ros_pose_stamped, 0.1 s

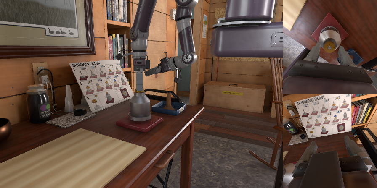R 513 -189 971, 93 0 -37, 0 -100 0, 94. L 453 38 938, 0 0 -100, 53 -85 0, 59. Base. Camera 12 752 1103, 50 -83 -23, -86 -52 -1
right_pose: {position: {x: 0.5131, y: -0.1886, z: 0.9715}, orientation: {x: -0.829, y: 0.003, z: -0.559, w: 0.001}}
right_gripper: {position: 0.0940}
left_pose: {position: {x: 0.4533, y: 0.0378, z: 0.9376}, orientation: {x: -0.961, y: -0.278, z: 0.001, w: 0.000}}
left_gripper: {position: 0.0595}
base: {forward: 0.0000, left: 0.0000, turn_left: 0.000}

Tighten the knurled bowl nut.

right_pose: {position: {x: 0.5130, y: -0.1885, z: 0.9715}, orientation: {x: -0.829, y: 0.002, z: -0.559, w: 0.000}}
left_pose: {position: {x: 0.4459, y: 0.0471, z: 0.9735}, orientation: {x: -0.961, y: -0.278, z: 0.002, w: 0.001}}
